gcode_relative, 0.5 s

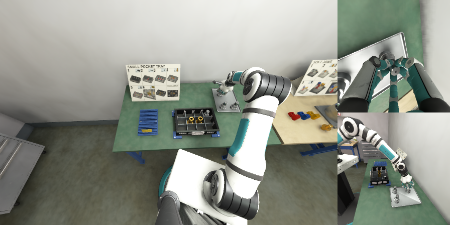R 813 18 75, 44 1 -90, 54 -80 26, 20, tips 0 -18 146, 16 -6 147, 11 15 147, -11 14 146, -18 -6 147. Base. Camera 9 212 799, 50 19 -85, 35 -94 0

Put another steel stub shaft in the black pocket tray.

G91 G1 X-7.6 Y5.5 Z89.8 A0.0 B3.4 C1.7 S3.7
M100 (thumb) 0.0 4.2 -3.5
M100 (index) -4.8 1.5 -4.4
M100 (middle) -3.5 -4.9 -4.5
M100 (ring) 4.0 -4.5 -5.0
M100 (little) 6.5 2.0 -5.2
